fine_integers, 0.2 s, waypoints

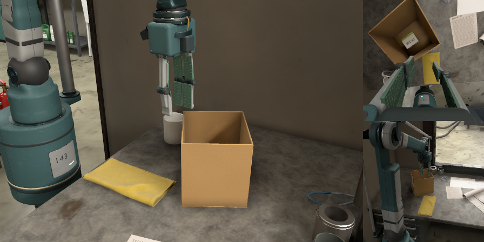R 687 -52 273, 3 0 -100, -12 -99 0, 58. Camera 1117 -763 622, -45 78 -44, 87 50 0
68734,-5241,27262,-31347,1904,-548,5765

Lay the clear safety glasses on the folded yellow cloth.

74024,-3696,27411,-31222,420,-1123,5916
